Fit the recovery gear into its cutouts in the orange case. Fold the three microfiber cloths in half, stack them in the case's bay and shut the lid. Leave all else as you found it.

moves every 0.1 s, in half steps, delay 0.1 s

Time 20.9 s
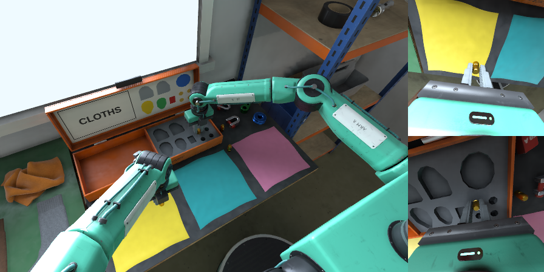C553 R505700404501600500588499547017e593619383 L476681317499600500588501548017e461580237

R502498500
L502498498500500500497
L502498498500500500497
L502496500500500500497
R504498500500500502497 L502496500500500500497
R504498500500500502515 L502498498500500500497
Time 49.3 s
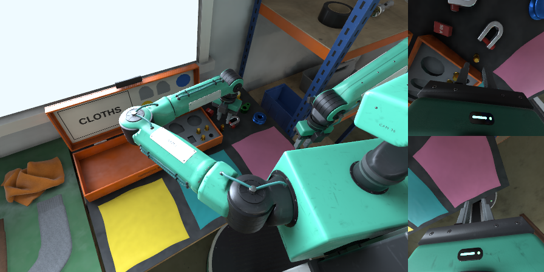C553 R601673370500600500598500519027e673565394 L533693415500600500589500454032e458642361

L502500498500502500500
hold
hold
L504514500
L504530500
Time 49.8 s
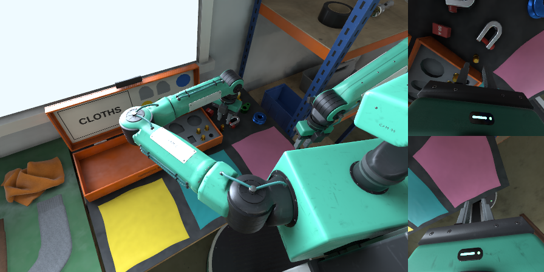C553 R601673369500600500598500519027e673565394 L533694415500600500587500451032e458642361

L504538500
L502538500e506514503
L502536498500498502500e502508502
L502532498e504514502
L502520498e502514500
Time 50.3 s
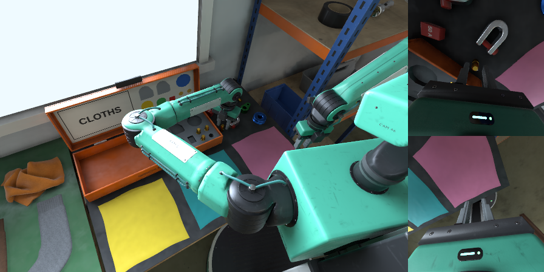C553 R601673369500600500598500519027e673564394 L534704415499600500588501452032e459646361

Le500504500
hold
hold
L502498498500500500497
L502498500500500500497
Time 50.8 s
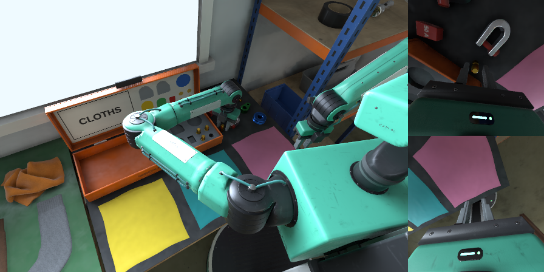C553 R601673369500600500598500519027e673565393 L534706415499600500588501452031e459647361

L502498500500500500497
hold
L500498498500500500497
hold
L502498498500500500497
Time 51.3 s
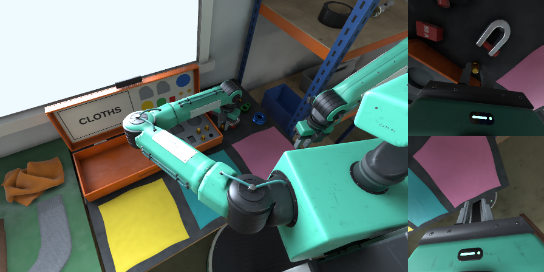C553 R601673370500600500598500519027e673565393 L534706416500600500588500452023e459647361

hold
L502498498500500500497
hold
L500498498500500500497
hold
L502498498502500500497
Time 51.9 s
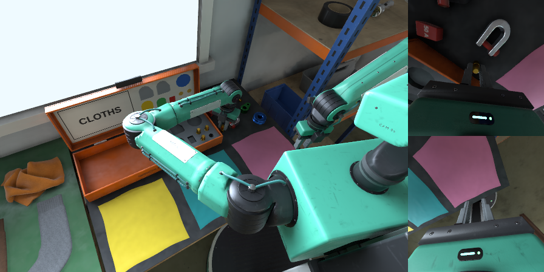C553 R601673369500600500598500519027e673565393 L534706415500600500588500452017e459647361

L502498500502500500497
L502498500500500500497
L502498498500500500497
L502498498500500500497
L502496498500500500497
L502484498500502500497
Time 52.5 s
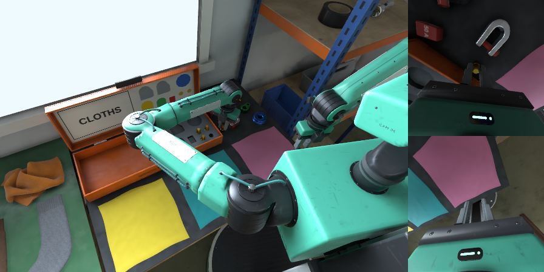C553 R601673370500600500598500519027e673565393 L534706415500600500588500452017e459647361

L500468500500502500497
L500454500500500500497
L502446500500500502497
L502446498500500502497
L502454496500500500497
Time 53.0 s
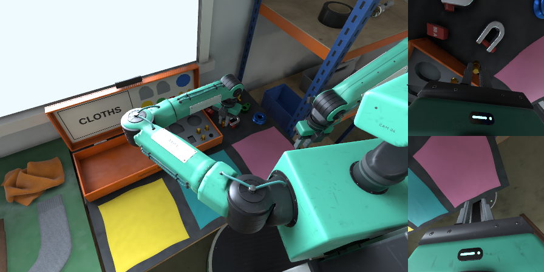C553 R601673370500600500598500519027e673565393 L534699416500600500588500452017e459643362

L495464492500494500497
L491472487500484500500
L488476477500474500497
L485480471500468500497
L481484470500466500497e481490476
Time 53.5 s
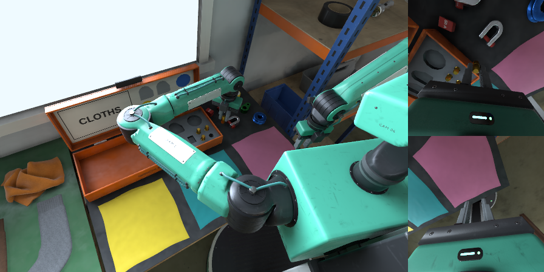C553 R601673370500600500598500519027e673565393 L532688413500600500592501462017e456640360

L481490472500464500497e481488476
L481496474500464500497
L479500474498466500497
L477502476498464500497
L476506478500464500497
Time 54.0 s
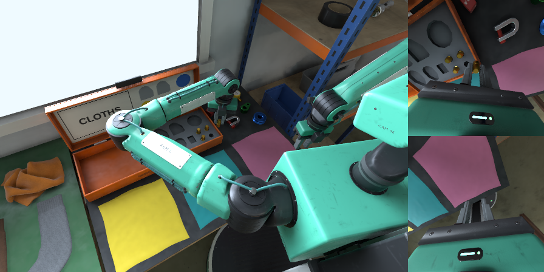C553 R601673369500600500598500519027e674565393 L526686405500600500600500495017e451638352

L480510480500472500497
L484514482500480500497
L489520487500488500497
L491526493500496500497
L496524496500500500497
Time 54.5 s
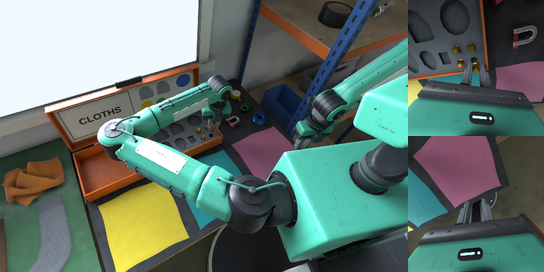C553 R601673369500600500598500519027e674565393 L521690401500600500598500519017e447640345

L500518496500500500497
L502508496500500500497
L502502498500500502497
L502498500500500502497
L502498500500500500497
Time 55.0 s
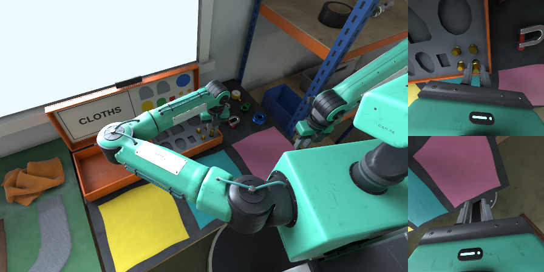C553 R601673369500600500598500519027e674565393 L520695400500600500598501519017e447642344

L502498498500500500497
hold
L504500498500500500497
L504500498500500500497
L502500498500500500497
L502502498502500500497
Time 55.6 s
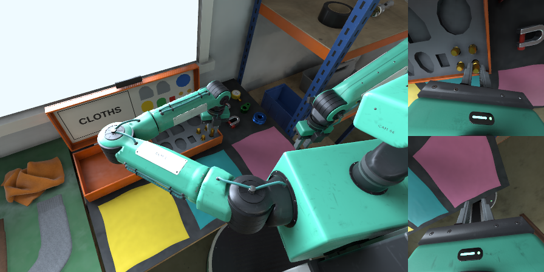C553 R601673369500600500598500519027e674565393 L520695400500600499598501519017e447642344

L502506500502500500497
L502508498500500500497
L502510498
L502510500
L502510500500500500497
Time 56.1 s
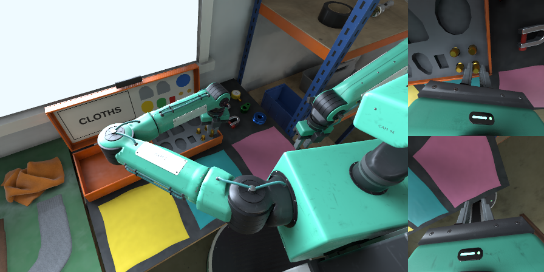C553 R601673369500600500598500519027e674565393 L520697400500600500598500519017e447643344

L502508498500500500497
L502508498500500500497
L502504498500500500497
L502500498500500500497
L502498498500500500497
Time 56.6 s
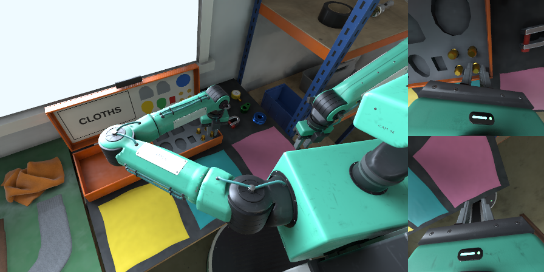C553 R601673369500600500598500519027e674565393 L520700400500600500598500519017e447644344

L502498498500500500497
L502498500500500500510
hold
hold
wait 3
L502486498
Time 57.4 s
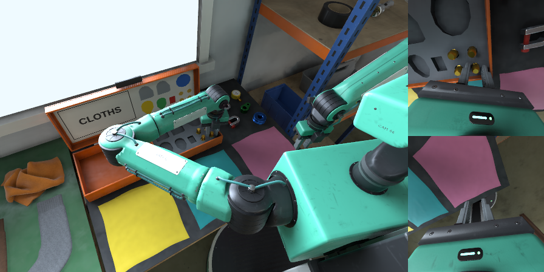C553 R601673369500600500598500519027e674565393 L520700400500600499598500519027e447644344

L502472498
L500462498
L500460498500500502505
L504468502500504500500e505482510
L511480507500510500503
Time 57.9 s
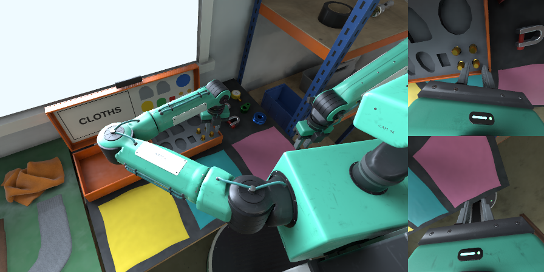C553 R601673369500600500598500519027e674565393 L520693400500600500598501519032e447642344

L516486514502518500500
L522490520502524500506
L527492525500530500500
L529492527500534500507
L531492529500536500500
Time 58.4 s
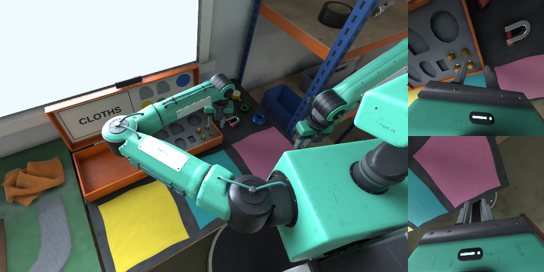C553 R601673369500600500598500519027e673565394 L524689405500600500600500500041e450640350

L531494529502536500503
L527496525502534500500
L524496522500530500503
L524498522500528500500
L526502521502528500500
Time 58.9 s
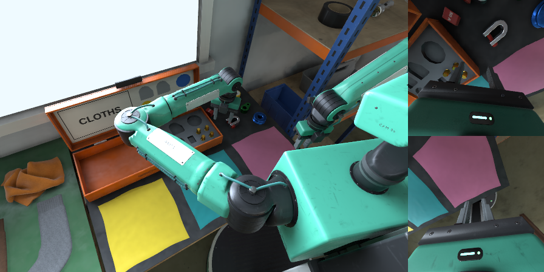C553 R601673369500600500598500519027e673565394 L532688413500600500595500468054e456640359

L526504521502528502500e523494528
L526504519500528502505
L524504522500526500500
L524510522500526498500
L524512522500528500500
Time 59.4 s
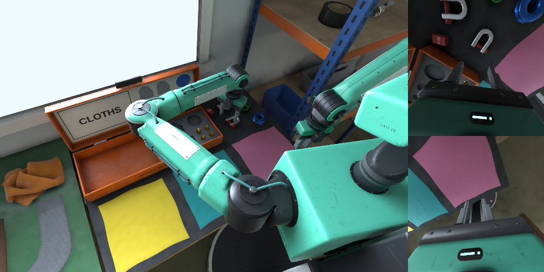C553 R601673369500600500598500519027e673564394 L539690419500600500583500444059e462640366

L524512520500528500500
L526514519502528500500
L522516520502526500505
L520514518500524500500
L518510514500520500497
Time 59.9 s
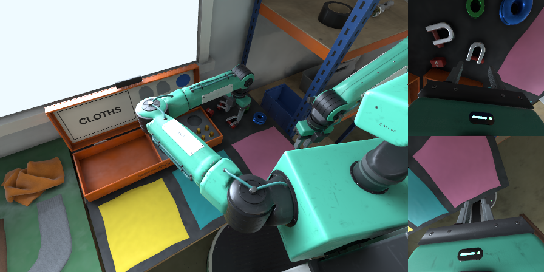C553 R601673370500600500598500519027e673564394 L545694425500600500565500424064e469642372

L515508508502514500500
L511504505502510500500
hold
hold
hold
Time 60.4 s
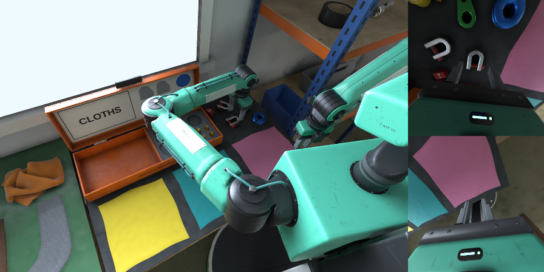C553 R601673369500600500598500519027e673564394 L548696428500600500555500416061e472643375

hold
hold
L500514500
L500530500500500500503
L500536500
L500536502500500500497
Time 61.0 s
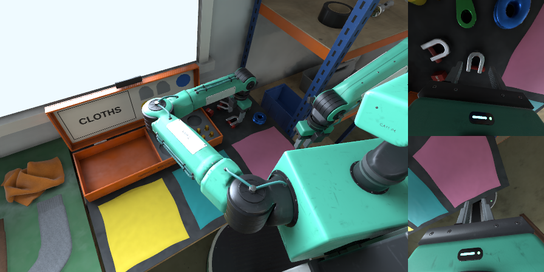C553 R601673370500600500598500519027e673564394 L548701428500600500555500416064e472645374

L500536502
L500532502500500500497e506510503
L502518500500500500497
hold
hold
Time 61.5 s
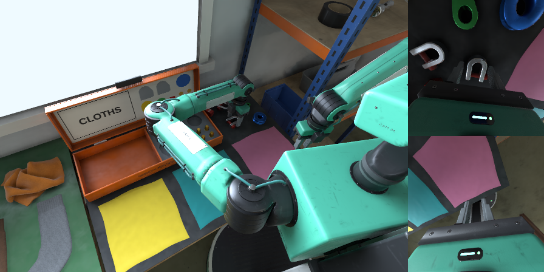C553 R601673370500600500598500519027e673565393 L548709429500600500555500416058e473648375

hold
hold
hold
L500498498500500500494
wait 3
L502498498500500502493
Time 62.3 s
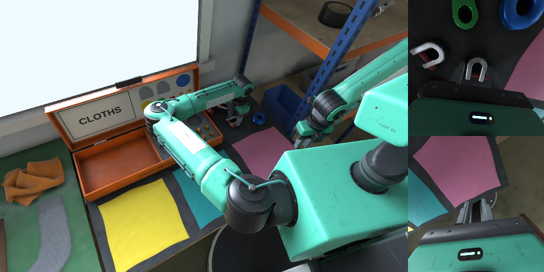C553 R601673370500600500598500519027e673565393 L548709429500600500555500416052e473648374

hold
L500498500500500500493
hold
hold
L502498498
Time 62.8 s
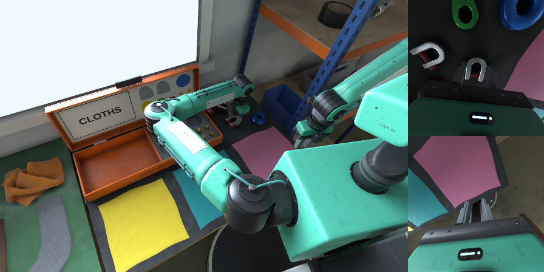C553 R601673370500600500598500519027e673565393 L548709429500600500555500417045e473648375

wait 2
L502480498
L502462498
L500444500
L498434498
L498436496500498500500
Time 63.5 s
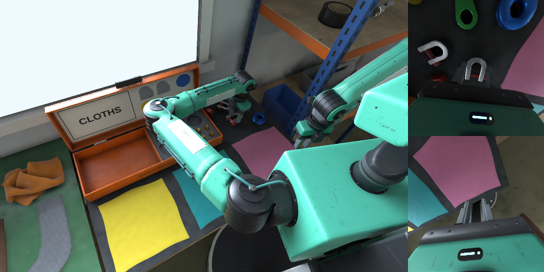C553 R601673370500600500598500519027e673565393 L548702429500600500555500416045e472645375

L491446495500496500500
L472456487500486500500
L449462477500474500500
L434472469500468500500e451486455
L430480467500466500500e451488451
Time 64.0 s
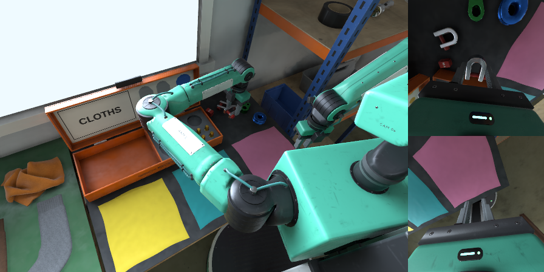C553 R601673370500600500598500519027e673565393 L542688426500600500564500423045e467639371

L437488472500468500500e457490454
L445494476500470500500
L451494475500470500500
L453496475498472500500
L453496477498472500500
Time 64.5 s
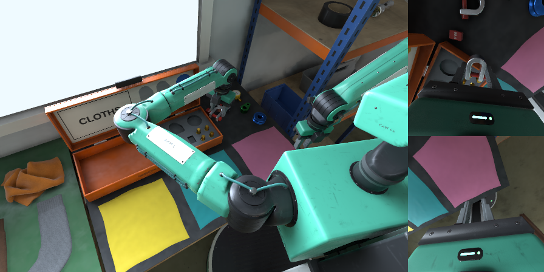C553 R601673370500600500598500519027e674565393 L525685419500600501584500446045e455637358

L454496479500472500500
L454496479500472502500
L455496477500472502500
L456496479500472500500
L456496479500472500500
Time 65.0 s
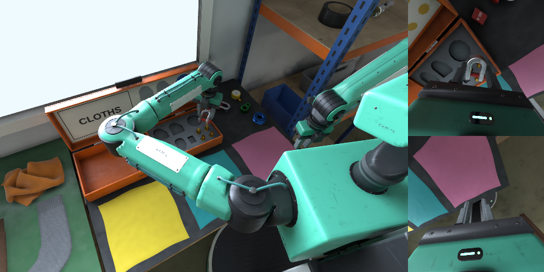C553 R601673369500600500598500519027e674565393 L511685413500600500596500471045e447637346

L456498479500470500500
L454498479500470500500
L452496481498472500500e482490460
L452496481498472500500
L448496481500470502500
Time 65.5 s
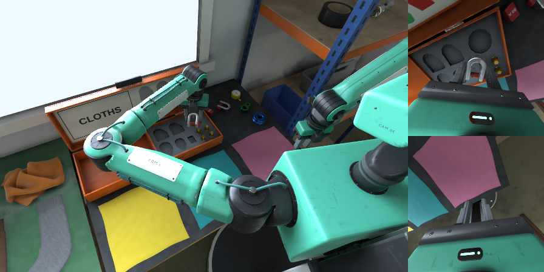C553 R601673369500600500598500519027e674565393 L498685408500600500600500498045e442637334

L444500480500470502500
L438502480500468500500
L436504481500464500500
L434508481500464500500
L432510483500466500500
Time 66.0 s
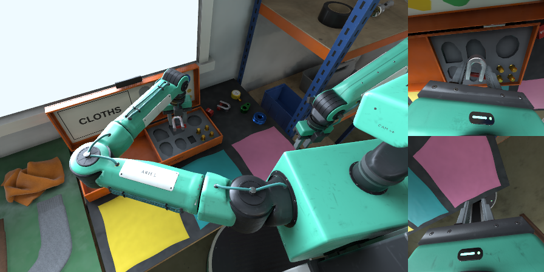C553 R601673369500600500598500519027e674565393 L481686403500600500596500529045e437636321

L438512484500472502500
L448516487500480502500
L463524494
L476530497500498500500
L486528497
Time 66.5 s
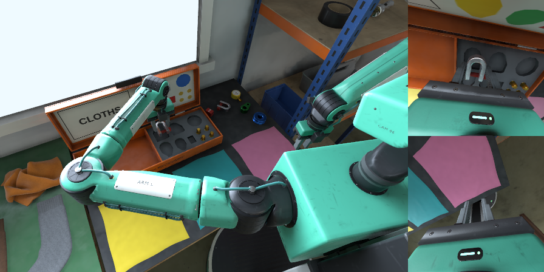C553 R601673369500600500598500519027e674565393 L465692400500600500587500549045e436637311

L494522499
L500512498
hold
hold
hold
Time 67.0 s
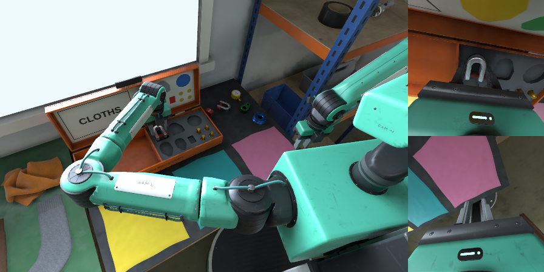C553 R601673369500600500598500519027e674565393 L463697399500600500587500549045e436639310

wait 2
L502498500
L500502500
L500504500
L502506498e500496504
L504508498
L504512498
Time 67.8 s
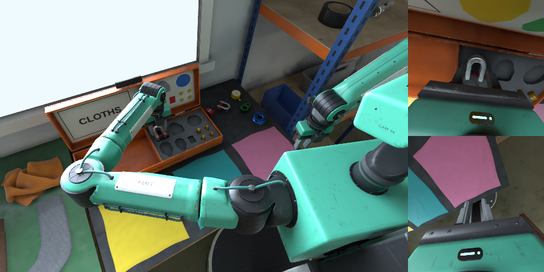C553 R601673369500600500598500519027e674565394 L463698400500600500587500550045e436638311

L504516498
L502518500
L502518500
hold
L500514502
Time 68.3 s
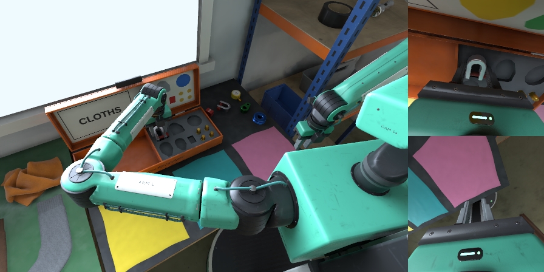C553 R601673369500600500598500519027e673565394 L463699399499600500587501550046e436638311

hold
hold
L500508500
L502504498
L504498496
L503494494
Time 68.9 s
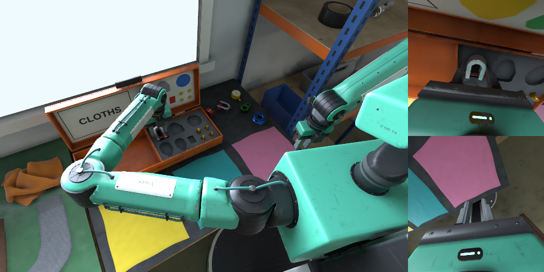C553 R601673370500600500598500519027e674565394 L463699399499600499587501550045e436638311

hold
hold
L504498498
L502502498
L502504500
